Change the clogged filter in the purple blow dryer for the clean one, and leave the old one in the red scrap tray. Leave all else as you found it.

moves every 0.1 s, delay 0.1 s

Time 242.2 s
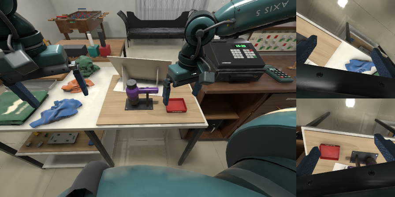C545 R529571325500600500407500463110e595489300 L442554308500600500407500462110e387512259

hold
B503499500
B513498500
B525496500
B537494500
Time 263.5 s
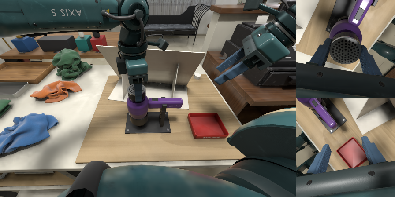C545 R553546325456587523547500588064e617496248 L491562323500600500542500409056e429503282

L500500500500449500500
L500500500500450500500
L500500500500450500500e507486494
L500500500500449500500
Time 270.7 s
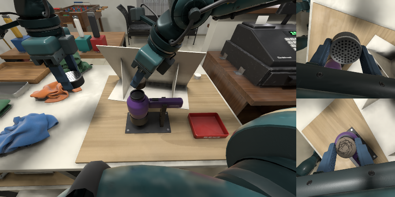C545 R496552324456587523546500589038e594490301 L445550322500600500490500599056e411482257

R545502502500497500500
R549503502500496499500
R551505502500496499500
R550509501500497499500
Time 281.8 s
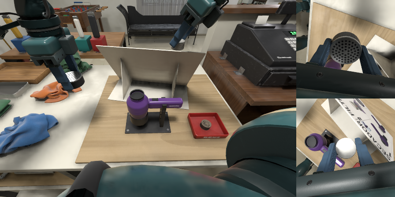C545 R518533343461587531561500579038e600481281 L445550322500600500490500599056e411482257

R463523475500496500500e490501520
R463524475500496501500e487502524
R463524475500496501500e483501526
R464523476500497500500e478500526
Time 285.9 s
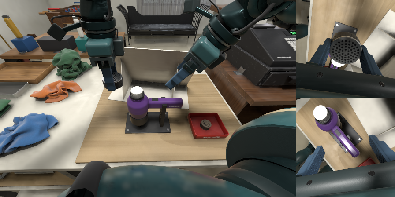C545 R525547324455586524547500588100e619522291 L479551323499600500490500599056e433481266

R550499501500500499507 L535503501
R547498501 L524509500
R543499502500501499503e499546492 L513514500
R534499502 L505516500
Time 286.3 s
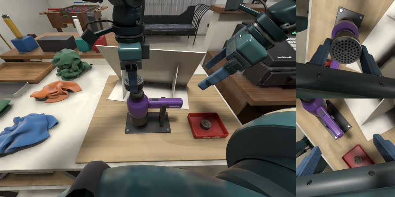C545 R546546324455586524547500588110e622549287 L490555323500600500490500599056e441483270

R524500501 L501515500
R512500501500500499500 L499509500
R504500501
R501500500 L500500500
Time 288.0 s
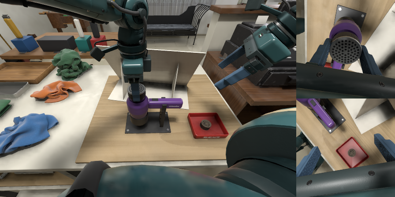C545 R553546325456586524547499588110e621555286 L491562323501600500505500600056e440486273

L500503500500548500500
L500503500500553500500
L500503500500554500500
L500503500500553500500
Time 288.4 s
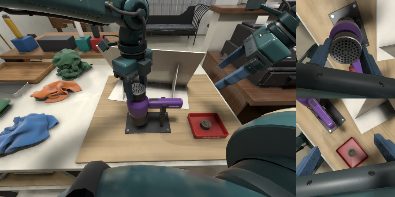C545 R553546325456586524547500588110e621555286 L491562323500600500573500569056e435492276

L500503500500553500500e493512507
L500503500499554500500
L500503500500554500500
L500503500500554500500
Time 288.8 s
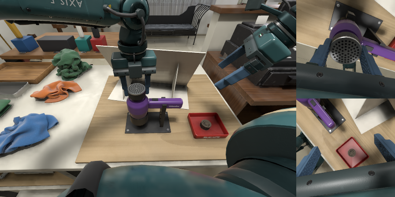C545 R553546325456586524547500588110e621554286 L491562323500600500600500494056e431497279

L500503500499554500500
L500503500499553500500
L500503500500553500500
L500503500500554500500e496510504
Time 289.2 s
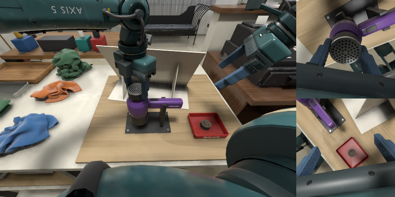C545 R553546325456586524547499588110e621554286 L491562323500600500565500424056e429503282

L500503500499554500500
L500503500499554500500
L500502500500554500500
L500502500500554500500
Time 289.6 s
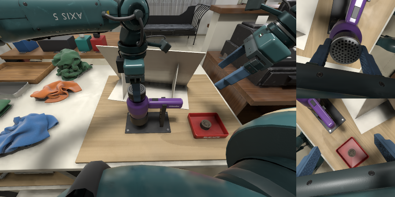C545 R553546325456586524547499588110e621554286 L491562323500600501488501401056e427508284

L500502500500553500500
L500502500500554500500
L500502500500554501500
L500502500500554501500
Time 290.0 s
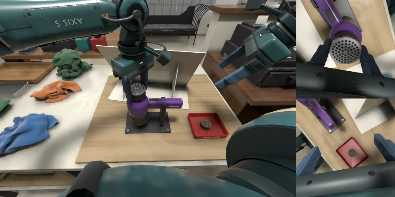C545 R553546325456586524547500588110e621554286 L491562323500600500420501440056e427513285

L500502500500554500500e500506502
L500502500500553500500
L500502500500551501500
L500502500500543500500
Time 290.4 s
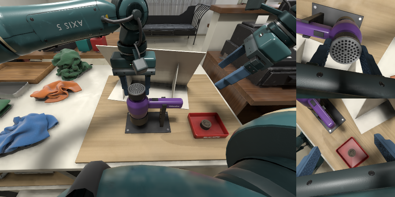C545 R553546325456586524547500588110e621554286 L491562323500600500401500516056e426515286

L500502500500531500500
L500502500500517501500
L501502500500506500515
L501502500500502500514
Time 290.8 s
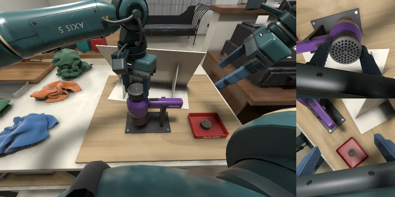C545 R553546325456586524547500588110e621554286 L491562323501600500410501544058e426517287

hold
hold
L499500500500496500500
L499500500500478500500
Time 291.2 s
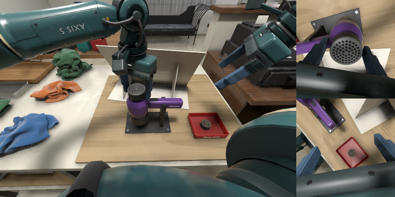C545 R553546325456586524547500588110e621554286 L491563323501600500409501542070e426517287

L500500501500459501500
L500500500500451501500
L500500500500450500500
L500499500501449500500e500490497
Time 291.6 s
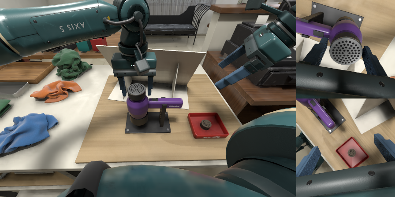C545 R553546325456586524547500588110e621554286 L491563323500600500403500475070e427515286

L500499500501449500500
L500500500500449500500
L500500500500449499500
L500500500500449500500e501489496
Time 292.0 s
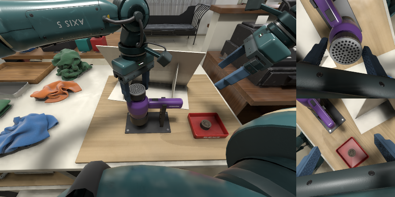C545 R553546325456586524547500588110e621554286 L491563323500600500449500414070e427511285

L500500500500450500500
L500500500500449500500
L500500500500449500500
L500500500500450500500
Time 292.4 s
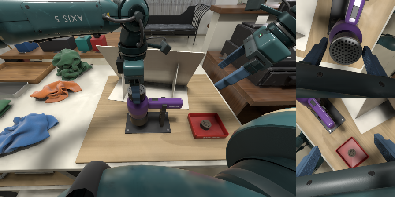C545 R553546325456586524547500588110e621555286 L491563323500600500525500403070e428507283

L500500500501449500500
L500500500500449500500e505486494
L500500500500449500500
L500499500500450501500
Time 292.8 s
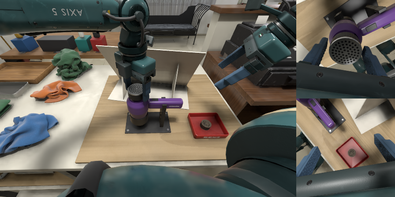C545 R553546325456586524547500588110e621554286 L491563323500600500586500449070e430501281

L499500500500450501500
L500500500501449500500
L500500500501453500500
L500500500500471500500
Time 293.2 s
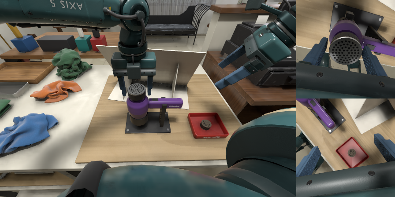C545 R553546325456586524547500588110e621554286 L491563323500600500598500522070e432496279

hold
L500500500500499500500
L500500500500500500460
L500500500500500500460
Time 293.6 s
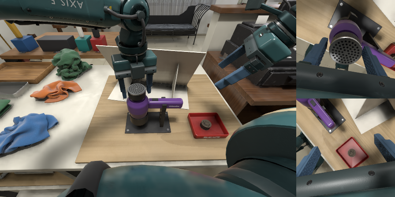C545 R553546325456586524547500588110e621554286 L491563323500600500595500531065e433496278

L500500500500500500460
L500500500500501500460
L500500500500504500490
L500500500500523500490
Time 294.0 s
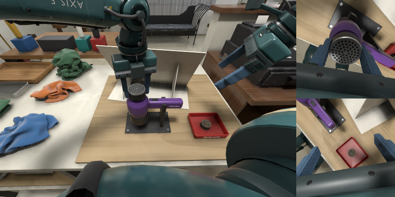C545 R553546325456586524547500588110e621554286 L491563323500600500596500528056e432496278

L500500500500543500490
L500500500500551500500
L500500500500553500500
L500500500499554500500e496510505
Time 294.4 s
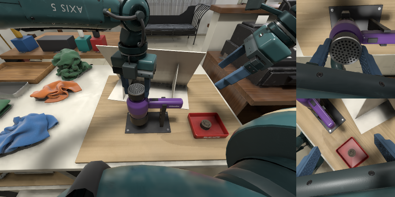C545 R553546325456586524547500588110e621554286 L491563323500600500590500457056e430501281

L500500500499553500500
L500500500500553500500
L500500500500553500500
L500500500499553500500
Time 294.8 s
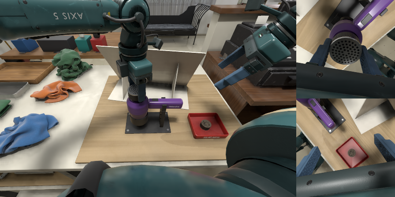C545 R553546325456586524547500588110e621555286 L491563323500600501530501405056e428506283

L500500500499554500500
L500500500500554500500
L500500500500553500500
L500499500499553500500e500506502
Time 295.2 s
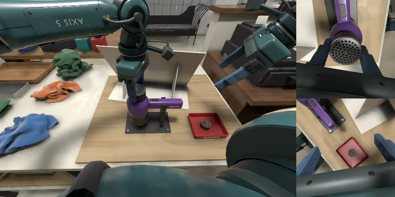C545 R553546325456586524547500588110e621555286 L491563323500600501450501413056e427511285

L500499500499553500500
L500499499500554500500
L500499499500553500500
L500499500500554500500
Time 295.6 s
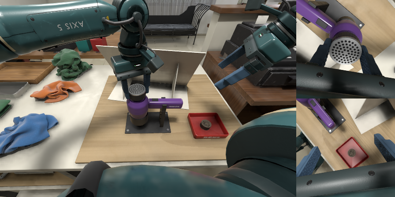C545 R553546325456586524547500588110e621555286 L491563323500600500403500477056e426515286

L500499500500552500500
L500499500500542500500
L500499500500530500500
L500499500500517500500
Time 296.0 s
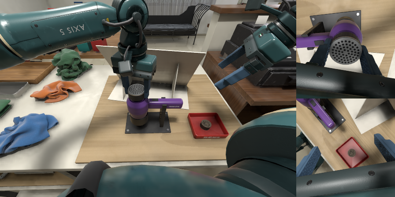C545 R553546325456586524547500588110e621555286 L491563323501600500407501536056e426517287

L500499500500505500514
hold
hold
hold
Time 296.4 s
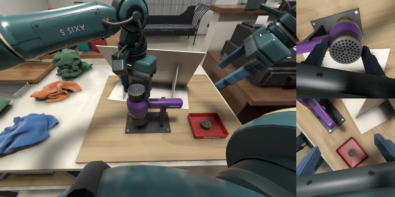C545 R553546325456586524547500588110e621555286 L491563323501600500410501544070e426518287

hold
hold
L500500500500479500500
L500500500500457501500
L500500500500450501500e501490497
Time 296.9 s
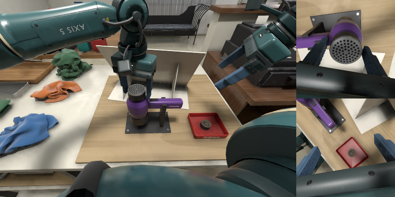C545 R553546325456586524547500588110e621555286 L491563323500600500401500513070e427517286

L500501500500450500500
L500500500501449500500
L500500500501449500500
L500500500500450500500
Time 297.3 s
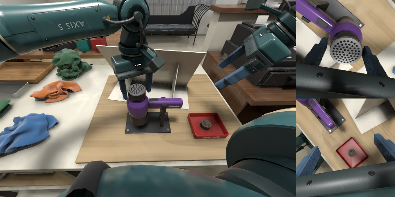C545 R553546325456586524547500588110e621554286 L491563323500600500415500448070e427514286

L500500500500449499500
L500500500500449500500e501489496
L499500500500449500500
L500500500500450500500
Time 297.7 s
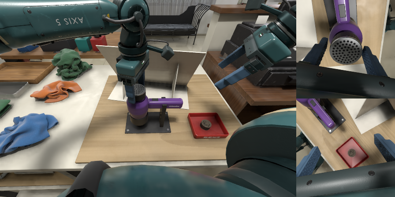C545 R553546325456586524547500588110e621554286 L491563323500600500486500401070e427509284

L500500500500450500500
L500500500500450500500
L500500500500449500500
L500500500500449501500e505487495
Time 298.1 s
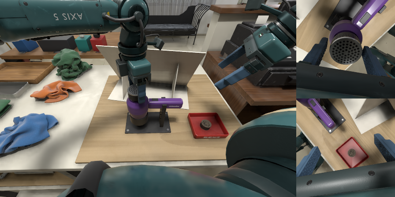C545 R553546325456586524547500588110e621554286 L491563323500600500560500420070e428505283

L500499500501449501500
L500500500501449500500
L500500500500449500500
L500500500500450500500
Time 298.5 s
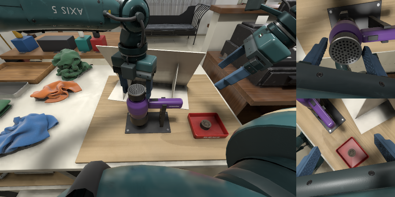C545 R553546325456586524547500588110e621555286 L491563323500600500599500486070e431499280

L500500500500453500500
L500500499500471500500
L500500500
L500500500500499500500
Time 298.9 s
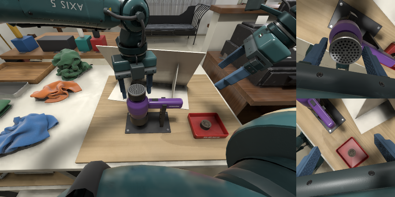C545 R553546325456586524547500588110e621555286 L491563323500600500595500530070e432497279

L500500500500500500460
L500500500500500500460
L500500500500500500460
L500500500500500500460
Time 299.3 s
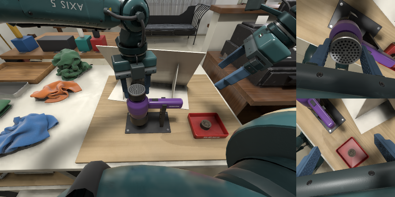C545 R553546325456586524547500588110e621555286 L491563323500600500595500531056e432497279

L500500500500504500490
L500500500500522500490e499502501
L500500500500540500490
L500500500500548500500
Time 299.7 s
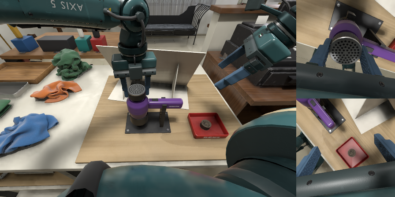C545 R553546325456586524547500588110e621555286 L491563323500600500600500499056e431498280

L500500500500550500500
L500500500500550500500
L500500500500549500500
L500500500500549500500
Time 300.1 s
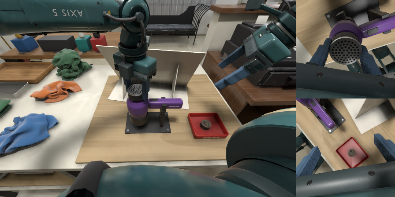C545 R553546325456586524547500588110e621555286 L491563323500600500571500430056e429504282

L500500500499550500500
L500500500499550500500
L500500500500550500500e498506502
L500500500500550500500
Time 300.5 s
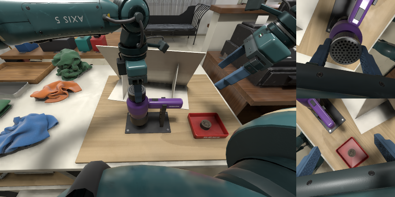C545 R553546325456586524547500588110e621555286 L491563323500600500502500400056e427508284

L500500500500549500500
L500500500499549500500
L500500500499550500500
L500500500500550500500
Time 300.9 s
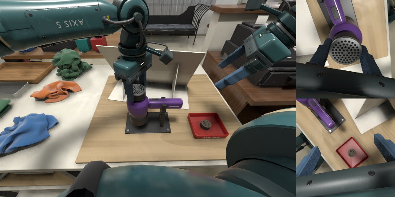C545 R553546325456586524547500588110e621555286 L491563323500600500440500420056e427511285

L500500500500548500500
L500500500500542500500
L500499500500534500500
L500499500500526500500
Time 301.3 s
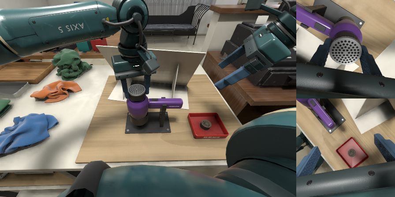C545 R553546325456586524547500588110e621555286 L491563323500600500402500481056e426516286

L500499500500519500500
L500499500500513500500
L500499500500509500500
hold
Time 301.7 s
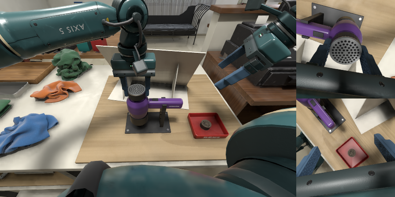C545 R553546325456586524547500588110e621555286 L491563323501600500400500497056e426517286

hold
L500500499501507500518
hold
hold
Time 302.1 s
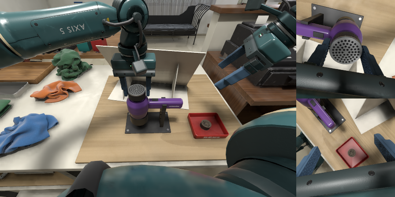C545 R553546325456586524547500588110e621555286 L491563323500600500400500501069e426517286

L500500500
L500498500500502500508
L500489500
L500478500500500500514
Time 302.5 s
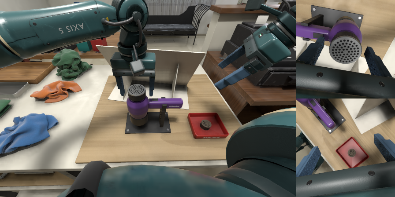C545 R553546325456586524547500588110e621555286 L491561323500600500400500504082e426516286

L498467500
L493461500500500501515
L482466500
L473476500500500500505e483483488
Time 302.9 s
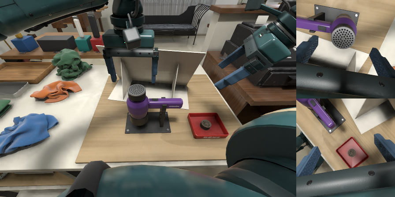C545 R552546325456586524547500588110e621555286 L487546323500600500400500504106e426509284

L474484500e482486488
L481489499e488488490
L490494499e494492494
hold
